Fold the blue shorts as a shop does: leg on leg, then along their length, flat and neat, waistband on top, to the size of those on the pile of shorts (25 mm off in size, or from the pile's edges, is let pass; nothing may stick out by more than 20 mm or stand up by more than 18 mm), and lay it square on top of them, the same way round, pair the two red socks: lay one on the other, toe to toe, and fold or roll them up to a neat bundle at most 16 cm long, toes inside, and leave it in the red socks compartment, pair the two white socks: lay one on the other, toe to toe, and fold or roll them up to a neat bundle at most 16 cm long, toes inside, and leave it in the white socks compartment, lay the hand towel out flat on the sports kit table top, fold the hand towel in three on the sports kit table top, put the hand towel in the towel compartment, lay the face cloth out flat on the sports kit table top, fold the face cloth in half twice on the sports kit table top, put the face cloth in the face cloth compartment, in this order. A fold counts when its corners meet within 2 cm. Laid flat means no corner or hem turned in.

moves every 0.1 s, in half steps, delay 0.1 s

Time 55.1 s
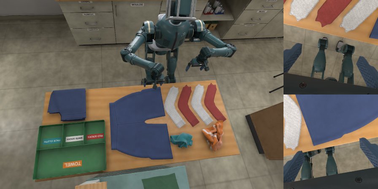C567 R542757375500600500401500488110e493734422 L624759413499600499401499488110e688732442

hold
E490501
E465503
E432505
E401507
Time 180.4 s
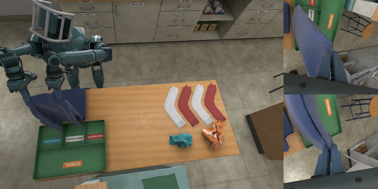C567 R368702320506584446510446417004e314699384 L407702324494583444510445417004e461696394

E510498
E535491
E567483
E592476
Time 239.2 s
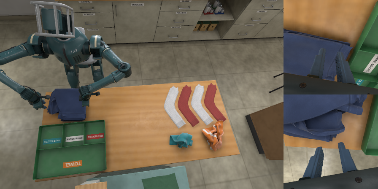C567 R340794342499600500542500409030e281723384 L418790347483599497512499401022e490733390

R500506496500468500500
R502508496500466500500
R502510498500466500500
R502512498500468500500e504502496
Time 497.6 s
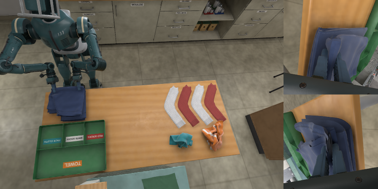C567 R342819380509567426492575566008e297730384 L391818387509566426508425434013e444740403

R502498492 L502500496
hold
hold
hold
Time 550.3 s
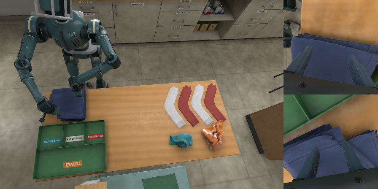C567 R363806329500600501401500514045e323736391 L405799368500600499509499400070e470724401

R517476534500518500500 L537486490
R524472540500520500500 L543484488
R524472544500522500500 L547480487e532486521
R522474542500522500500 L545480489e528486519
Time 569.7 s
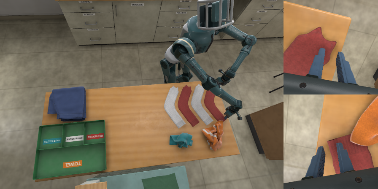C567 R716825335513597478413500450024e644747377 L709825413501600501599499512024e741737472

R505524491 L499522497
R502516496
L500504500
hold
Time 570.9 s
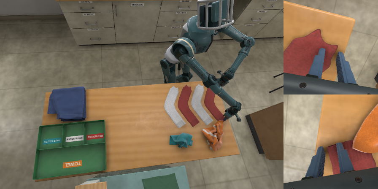C567 R716830333513597478413500450024e651754386 L709829413500600501599500512024e740740471

L500510500
hold
hold
R500508500502500501476 L500510500500500500477
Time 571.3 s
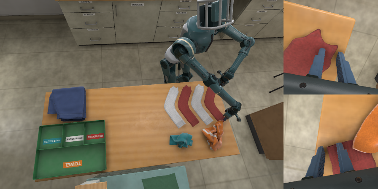C567 R716830333513597478413500450024e652755388 L709830413500600500599500512024e740741471

L500508500
hold
hold
hold
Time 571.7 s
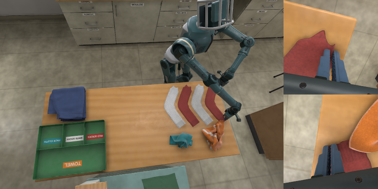C567 R716830332513597478413500450002e653755388 L708830412499600500599501512003e740741471

R501510503
L504506502
hold
L504508502
hold
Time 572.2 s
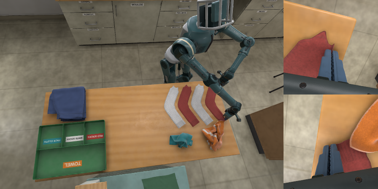C567 R716830332513597478413500450002e653756389 L708830413500600500599500512002e740741472

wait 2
R503494504e476480467 L503488499503500499500
R503476504e464462448 L503468499
R498448504e460446443 L501444498501500498500
R497426510 L496428503
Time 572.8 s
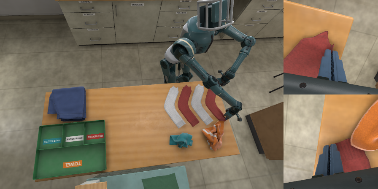C567 R717827333512597478413500450002e649752383 L709825412500600501599500512002e740739472

R496414512 L494420503501500498500
R493416510 L493420501
R495412509 L488416501
R496414512 L484416505
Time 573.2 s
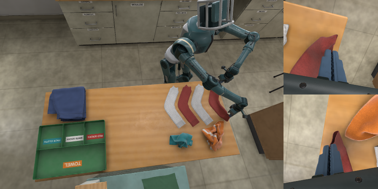C567 R716809335513597478413500450002e642738374 L707808413501600501599499512002e742730474

R497426514502496501500 L479424510502496501500
R494442515502494501500 L473440513502494501500
R491454518504488502500 L463452515500488500500
R486460522504482505500 L452462518500484500500
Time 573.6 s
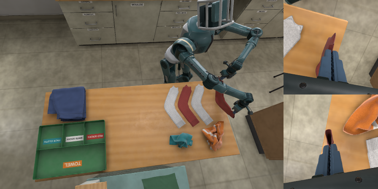C567 R715794338513597479415500447002e637728371 L702793415501600501599499515002e742721475

R481466528504480505500 L440468520500480500500
R474472536507480504500 L428472521500478500500e477468479
R472482537507480504500 L425478522500480500500
R473488535504482505500 L427486523502484501500
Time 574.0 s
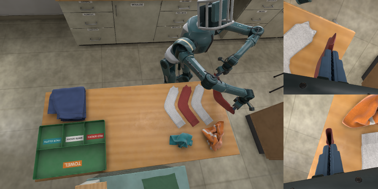C567 R710787345513598485423500436002e631723368 L689786419501600501596498530002e739715473

R477494531503486504500e475482492 L437492521502486501500
R481496524504488502500 L451494517500488500500
R488498514 L470496509
R495500506 L487500504
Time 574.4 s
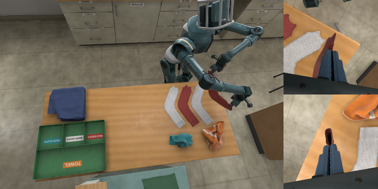C567 R705786350513599488430501428002e625720366 L677785424501600501592498538002e734711468

hold
hold
hold
hold
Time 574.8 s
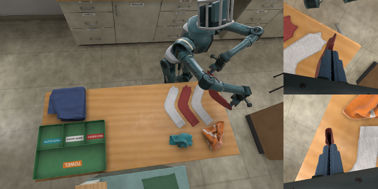C567 R705786351513599489430501428002e625720365 L676785424501600502592498538002e733711467

hold
hold
hold
hold
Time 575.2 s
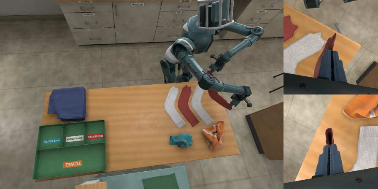C567 R705786351513599489430501428002e625720365 L676785424501600502592498538002e733711467

hold
hold
hold
hold
B499497498
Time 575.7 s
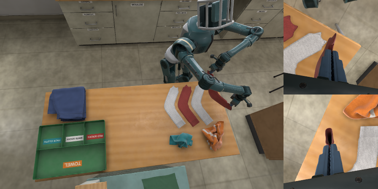C567 R705786351513599489430501428002e625720365 L676785424501600502592498538002e733711467

B497492493
B494486488
B491480483
B489475480
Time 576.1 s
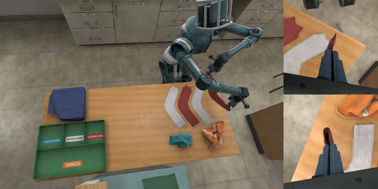C567 R698786347512599488429500430002e620720364 L671785421501600501593499536002e730711464

B487471476
B486468473
B485465471
B485464470
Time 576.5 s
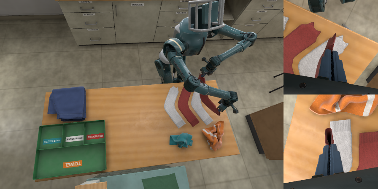C567 R675786338511599487424501435002e599720361 L653785413501600501596498529002e716711453

B484464470
B484465470
B485466471
B486468474
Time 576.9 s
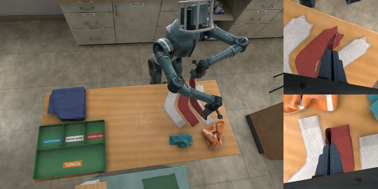C567 R645786329510599487418501442002e572720358 L630785406501600501598498521002e697711439

B488471476
B489476480
R502500500500500502500 B492481483
B494486488
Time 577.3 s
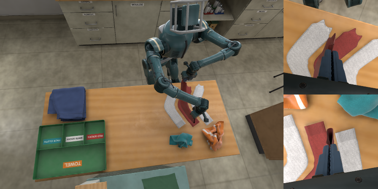C567 R623786323510599486415501448002e551720357 L613785401502600501599498514002e681711430

B496491493
hold
hold
hold
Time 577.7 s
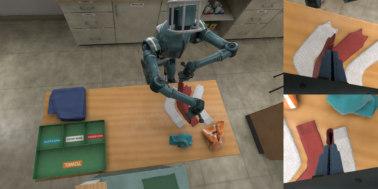C567 R617786322509599486414500449002e544720358 L608785400502600501599498512002e675711427

hold
hold
hold
hold
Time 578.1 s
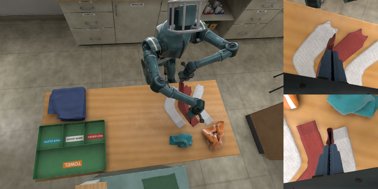C567 R617786322509599486414500449002e544720358 L609785400501600501599498512002e675711427

hold
hold
hold
hold
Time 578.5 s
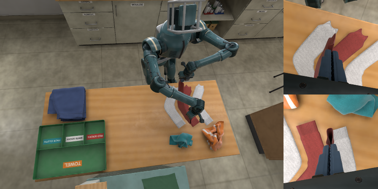C567 R617786322509599486414500449002e544720358 L609785400501600501599498512002e675711427

hold
R486506497496500497500 L488508499
R473514494495500497500 L476516499
R471524492491502494500 L476526499500502502500
